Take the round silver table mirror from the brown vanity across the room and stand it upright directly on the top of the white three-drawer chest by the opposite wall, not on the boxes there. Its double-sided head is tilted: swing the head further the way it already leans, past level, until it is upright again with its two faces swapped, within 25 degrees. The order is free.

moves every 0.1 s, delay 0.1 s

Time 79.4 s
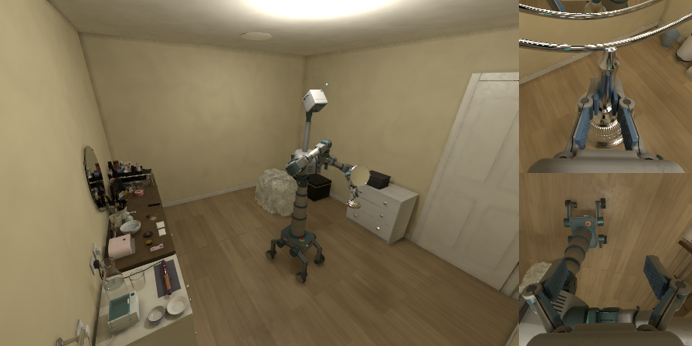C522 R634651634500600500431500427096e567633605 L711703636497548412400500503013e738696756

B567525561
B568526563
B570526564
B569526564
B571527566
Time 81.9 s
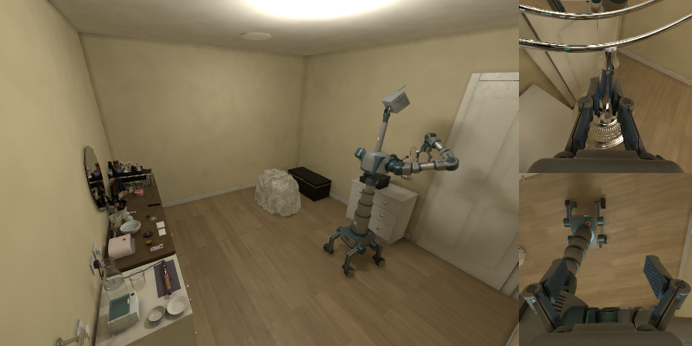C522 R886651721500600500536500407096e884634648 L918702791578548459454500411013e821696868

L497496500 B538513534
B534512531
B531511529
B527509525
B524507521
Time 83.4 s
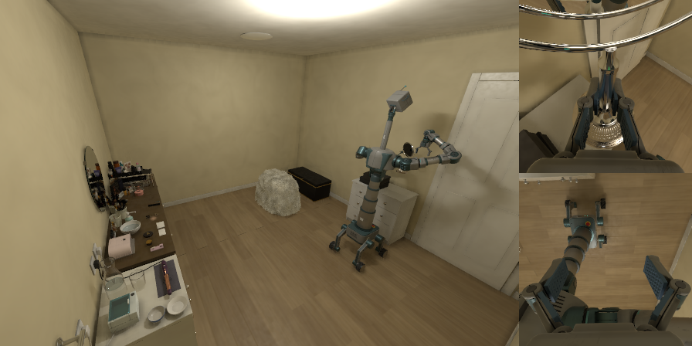C522 R912651759500600500552500415096e926634691 L930702834584548474471500404013e821696894

hold
hold
hold
R502496508503497499491e500497503
R507494518506494498475e499492505
R511492528509491497500e498489506
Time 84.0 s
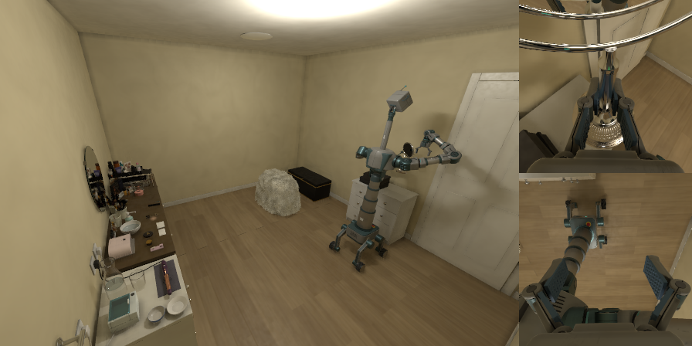C522 R912651760500600501554501416096e926633691 L930702834584548474471500404013e821696894

R514491534511489496466e500492510
R516488538513488495500
R516487540513487495478
R517488539513487495500
R518488539514487495474e506503516
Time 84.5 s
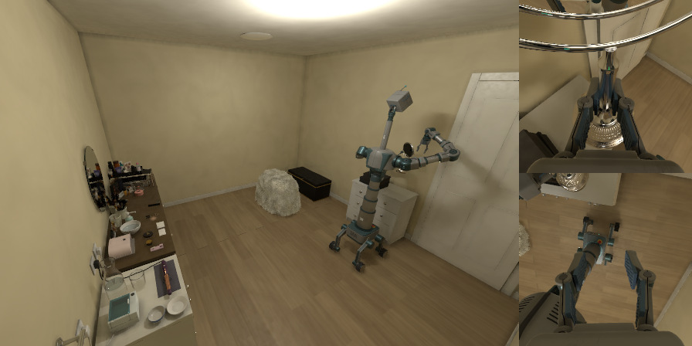C522 R921646778504598521570513430046e927630697 L930702834584548474471500404013e821696894

R518488539514487495500
R517488540514487495479
R516490543513487495500
R513492546512488495488
R506499545509491497500
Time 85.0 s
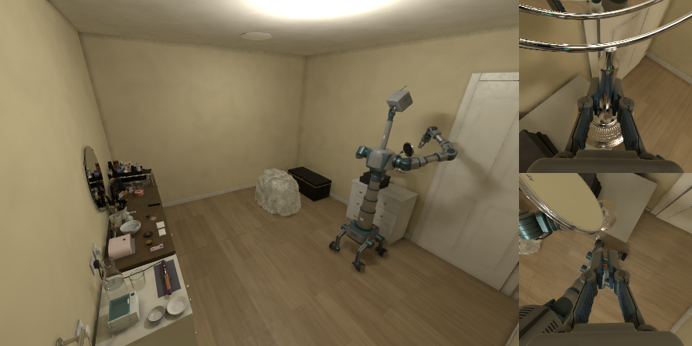C522 R931641800503590544586521453006e930632708 L930702834584548474471500404013e821696894

R500506543507495498500
R495511539e502503525
R491512533503500499500
R483506521505503499500
R476500508508505499500
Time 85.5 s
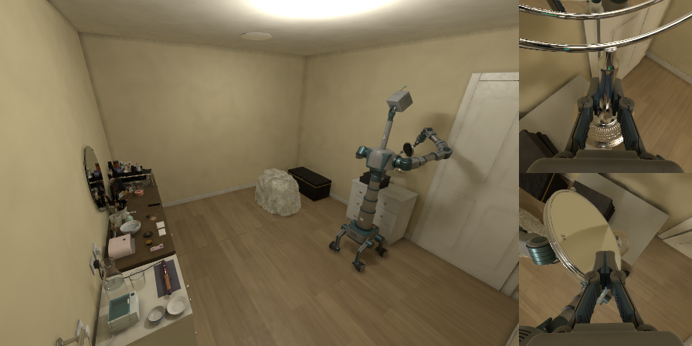C522 R932645823501585553590522463000e931634722 L930702834584548474471500404013e821697894

R473499501509506499500
R473503499508506499500
R475509499508505499500
R479513499508505499500
R482516499508505499500
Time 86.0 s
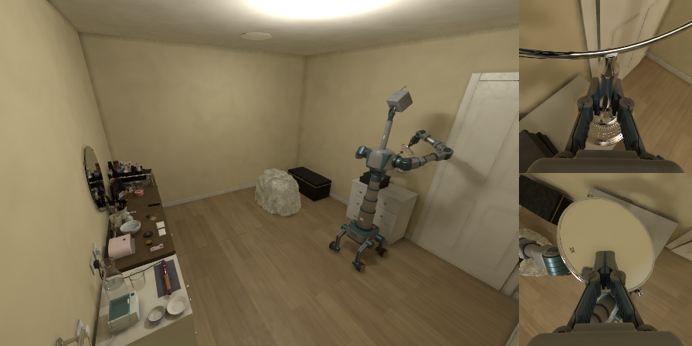C522 R920648825509576564586526457000e932635718 L929702834584547474470500404013e821697894

R486518499508505499500
R490521499508505499500
R493523500507505499500
R498524500507506499500
R502523499508506498500e503516493
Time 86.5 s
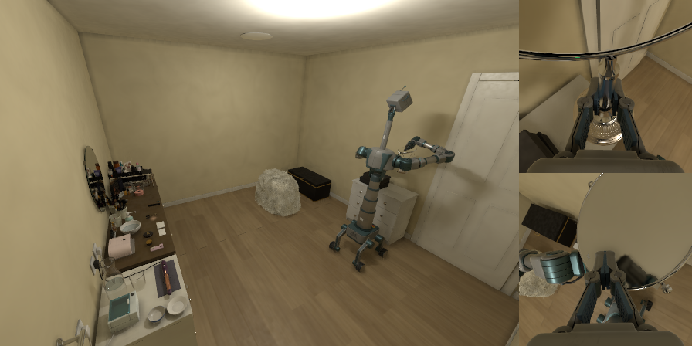C522 R913660825518565574582532452000e934642713 L929702834584547474471500404013e821697894

R507522498508505498500
R511519497507505498500
R513516497506505497500
R513512498506504497500
R508506499
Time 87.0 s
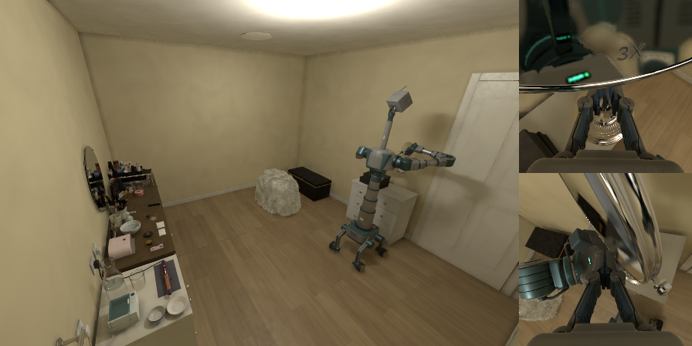C522 R919671825528553580578535449000e935652709 L930702834584548474471500404013e822697894

R502501499501501500500
hold
hold
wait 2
R498497499
R497496499
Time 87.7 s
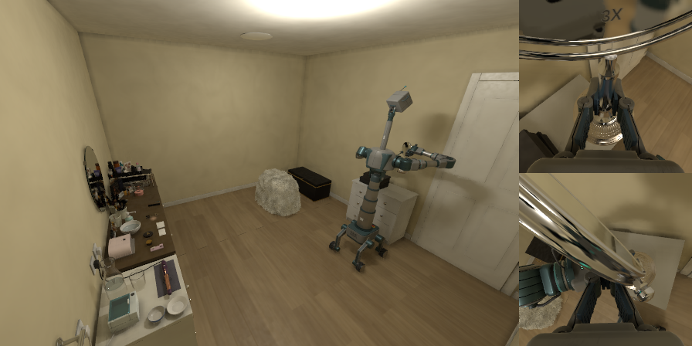C522 R921673825530552580578536448000e935652708 L930702834584548474471500404013e821697894

hold
hold
R498498499
hold
R496497496
R488495489
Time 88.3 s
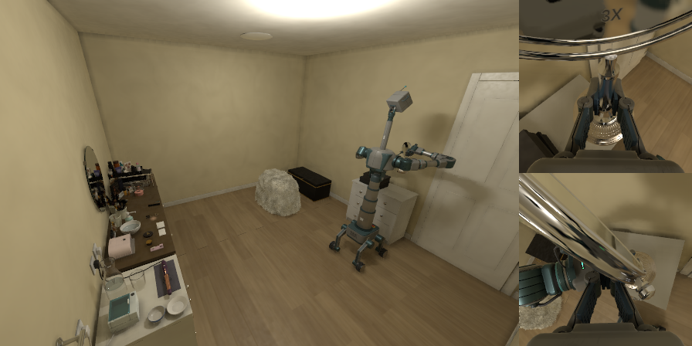C522 R920672824530552580578536448000e935652708 L930702834584548474471500404013e821697894

R485488480 L499500499
R492474472 L502510499500499500500
R500463469 L505522500500497501500
R505460470e488483469 L509535502501496502500
R506464475 L512542502501496502500
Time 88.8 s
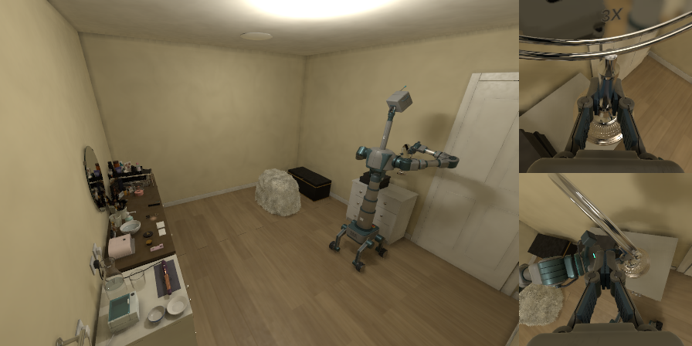C522 R918659811530551580578536448000e931646695 L933712834584549477474500403013e822702891

R505470481 L512546502500496502500
R502481488 L510548502500495502500
R500489495 L509547502500495502500
L508546502500496502500
R498498500 L506547503501497502500
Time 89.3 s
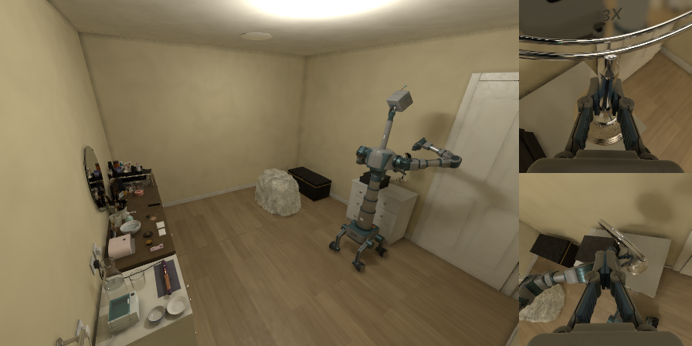C522 R920650805530552580578536448000e928643689 L939737835585551483481500402013e823712884

L504548503501498502500
L502548502500498501500
L500548502e500521481
L498547501e498523478
L498542501e498522475
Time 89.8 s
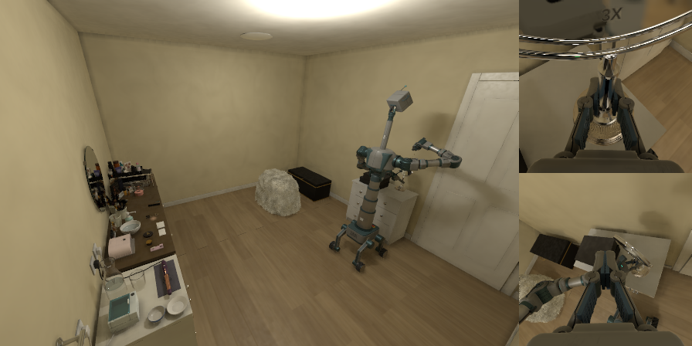C522 R920650805530552580578536448000e928644689 L942767837584552486484500401013e822725871

L497533500e498518477
L496523499
L496515498
L498510499e503505491
L498508500
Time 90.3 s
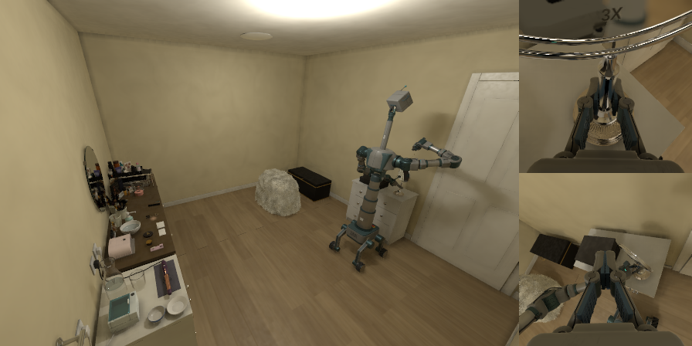C522 R920650805530552580578536448000e928643689 L942781836584552486484500401013e821731864

L498505500
L497502500
hold
hold
hold
hold
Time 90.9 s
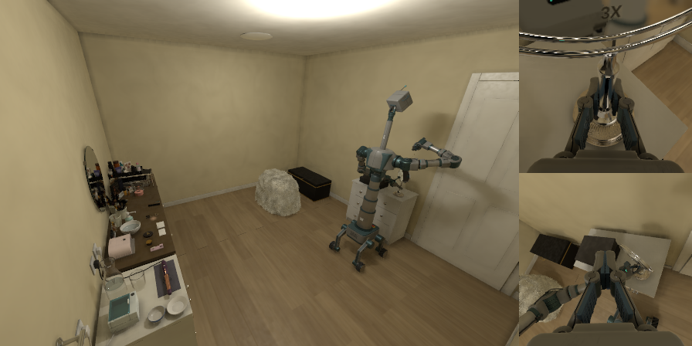C522 R920650805530552580578536448000e928643689 L942783837584552486484500401013e821732862

R498498501
hold
hold
R498499501 L497503500500500501530
hold
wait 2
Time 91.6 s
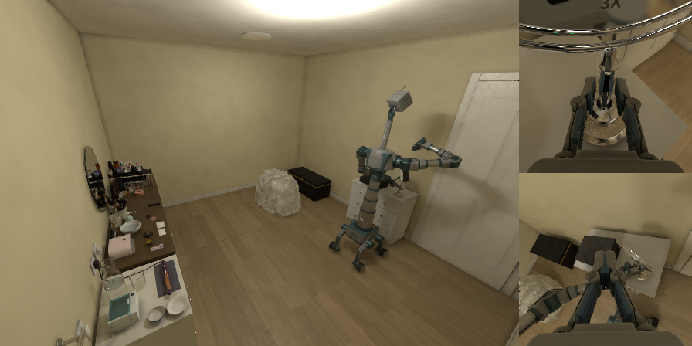C522 R920650805530552580578536448000e928643689 L942784836584552486484499401043e821732862

L498499500500500500522
L492494501
L482487504500500500537e482503508
R498498501 L471480504
L463474503500500500521e462505511
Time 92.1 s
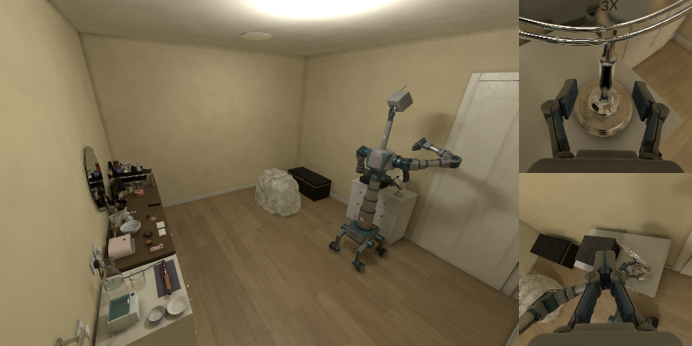C522 R920650805530552580578536448000e928644689 L935779837584553486484499401087e813733865

L460474500e458508504
L460477497e459510497
L466482495e465509493
L475486495
L485492497e486503495
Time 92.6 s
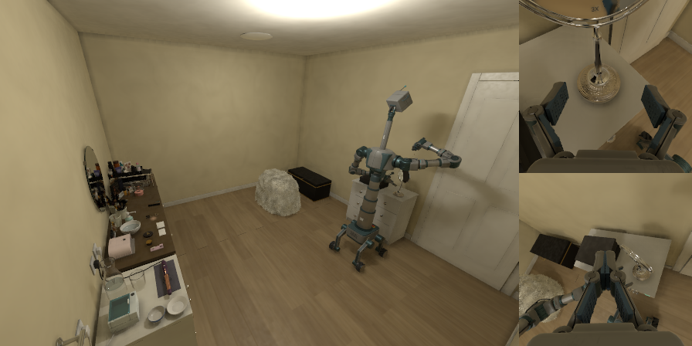C522 R920650805530552580578536448000e928644689 L917768836584553486484500401094e794737865

hold
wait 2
L499498500
hold
R498498500500500500540
R498498500500500500540
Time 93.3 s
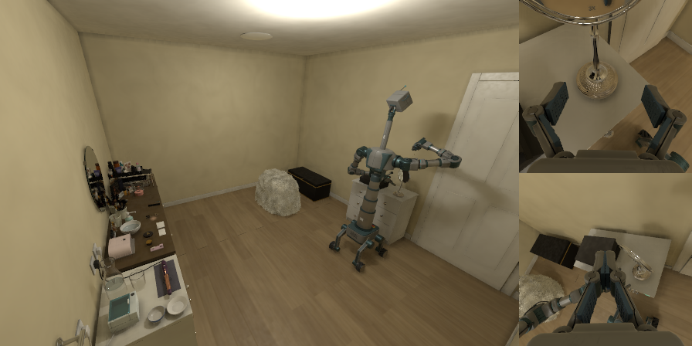C522 R920650805530552580578536448000e929643689 L915768836584553486484499401094e792738863

R498498500500500500540
R498499500500500500540
R499499500500500500540
R499499500500500499540
R498498500500500499533
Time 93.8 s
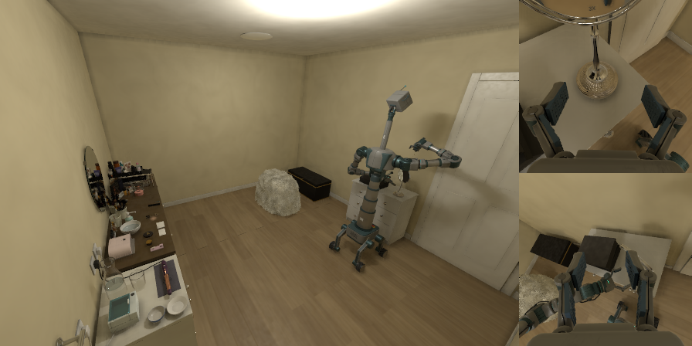C522 R920650805530552580578536448067e928644689 L915768836584553486484499401094e792738864

R498498500
hold
hold
hold
hold
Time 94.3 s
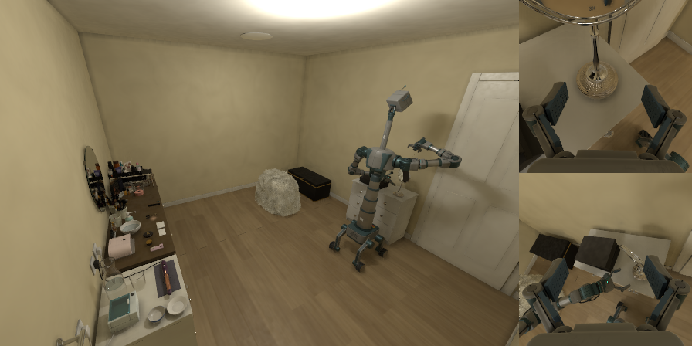C522 R920650805530551580578535448096e928643689 L915768836584553486484499401094e792738864

hold
hold
hold
hold
hold
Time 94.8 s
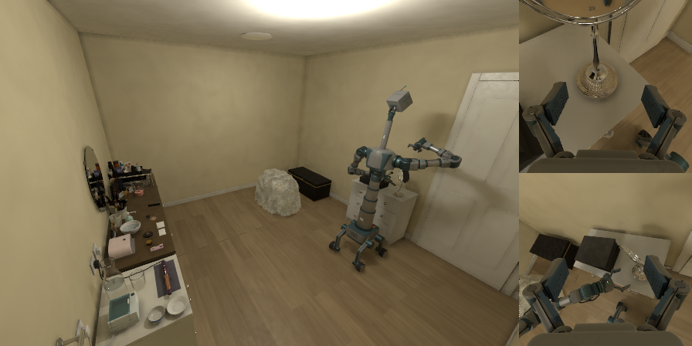C522 R920650805530551580578535448096e928643689 L915768836584553486484499401094e792738864

done
